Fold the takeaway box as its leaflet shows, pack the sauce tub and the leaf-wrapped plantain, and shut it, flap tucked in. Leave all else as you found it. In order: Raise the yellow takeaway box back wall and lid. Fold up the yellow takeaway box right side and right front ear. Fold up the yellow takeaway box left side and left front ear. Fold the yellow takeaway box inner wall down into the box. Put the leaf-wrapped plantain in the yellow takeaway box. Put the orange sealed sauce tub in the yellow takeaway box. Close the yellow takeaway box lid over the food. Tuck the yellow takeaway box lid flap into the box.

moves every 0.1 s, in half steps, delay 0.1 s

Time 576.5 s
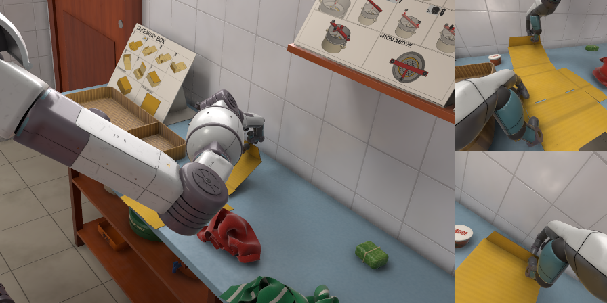C531 R530698597519597516573475563000t525547633i529564634m509555579e492652457 L456726571532586459419502442034t526482633i525409635m508446593e307677615

R437428446518500480500e491508420
R432442441518500480500e487510421 Lt501504500i498495503
R427452438516500480500e481514420
R422466433516500480500e474518420 Lt500501499
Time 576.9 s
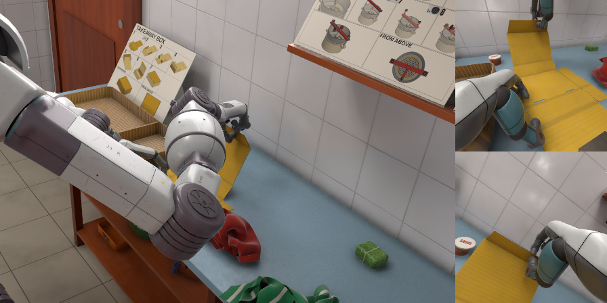C531 R518682586533590529568456559000t525547633i529564634m509555579e490654441 L456727570532586459419502442038t528486633i524408635m508446593e307677615

R419478430516500480500e468520421 Lt499503500
R415494428516500480500e462522420 Lt500500499
R415506428515500482500e459524423 Lt499503500i498496502
R415516428515500482500t503517489i502487493m500501500e453526424 Lt500500499
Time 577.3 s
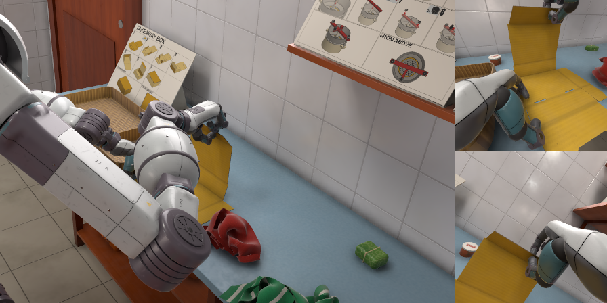C531 R500676570547578541559438551000t525547633i529564634m509555579e482658420 L456727570532586459419502441039t529486634i524408635m508446593e307677615

R415526430515500482500e449528425 Lt499503500
R418538432514500481500e444528430 Lt500500499
R422552433514500481500e442528433 Lt496493501i499499501
R427566438516500480500e440528439 Lt495488500i500503500m501500498
